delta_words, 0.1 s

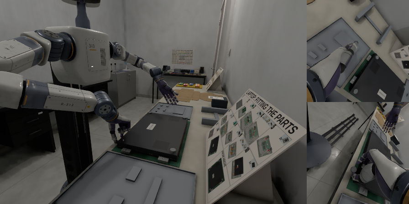R -149 366 604, 6 100 -3, 32 1 95, 21, tips 15 22 124, 16 72 125, 6 43 74, -10 40 66, -21 39 60. L 105 270 966, 1 50 -86, -70 -61 -37, 30, tips 56 -104 74, 27 -143 97, 4 -154 102, -18 -145 97, -40 -123 85. Base. Camera 380, 1 30 95, 100 -3 0

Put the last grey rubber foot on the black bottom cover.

R down 4 open 1t500500500i500500500m500500500r500500500l500500500 L right 0 close 1t501500500i500500500m500501501r500500500l500500500
